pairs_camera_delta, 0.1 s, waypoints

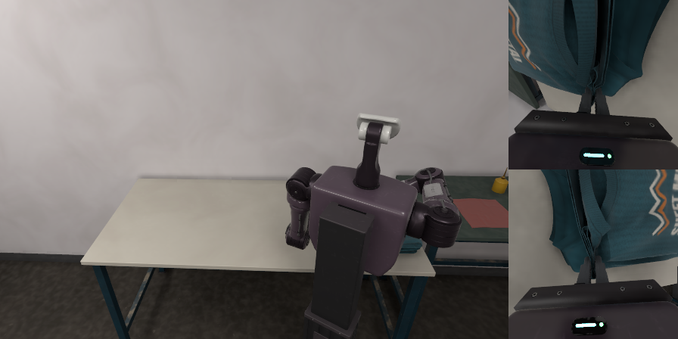R 482 329 1521, 28 64 72, 96 -22 -18, 7. L 475 213 1721, 47 59 66, -88 39 28, 6. Base. Camera 1123, -3 -87 -50

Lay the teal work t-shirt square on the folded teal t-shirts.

R: position x=+0 y=+0 z=+0 rotation rx=+0.0 ry=-0.4 rz=+0.8 grip=-3 | L: position x=+0 y=+1 z=+0 rotation rx=-0.1 ry=-0.3 rz=+0.6 grip=-1 | base forward=+0 left=+0 turn_left=+0.0
